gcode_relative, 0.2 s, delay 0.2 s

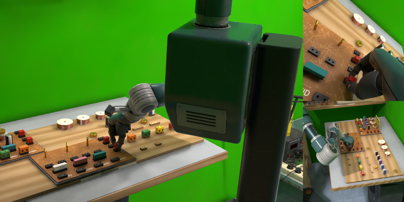R 380 -270 45, 3 -1 -100, 83 -56 3, 0, tips 16 38 124, 17 59 125, 7 45 62, -10 43 56, -22 41 51. Base. Camera -150 931 705, 31 -88 -36, -94 -35 4

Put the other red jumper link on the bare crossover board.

G91 G1 X-0.1 Y-0.2 Z-2.4
